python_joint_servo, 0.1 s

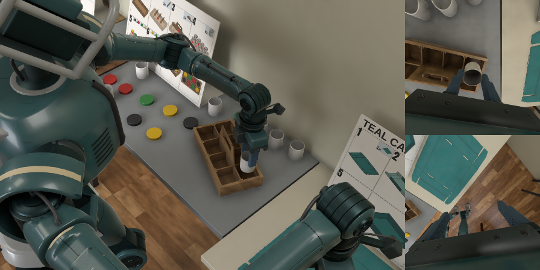R joints 95 54 -75 84 -89 109 -150, 500 -344 343, 0 0 -100, 0 -100 0, 110. L joints 55 33 -64 94 61 -96 68, 469 150 99, 0 -1 -100, 25 -97 1, 41. Torso joints 437. Base. Camera 269 -727 1124, 6 68 -73, 100 -8 1
right.servo_j([1.656, 0.950, -1.315, 1.469, -1.552, 1.899, -2.612])
right.gripper.move(0.110)
left.servo_j([0.959, 0.569, -1.125, 1.645, 1.073, -1.675, 1.181])
left.gripper.move(0.041)
torso.move(0.437)
base.move(0.000, 0.000, 0.000)

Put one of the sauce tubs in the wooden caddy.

left.servo_j([0.955, 0.565, -1.128, 1.641, 1.068, -1.671, 1.182])
left.gripper.move(0.037)
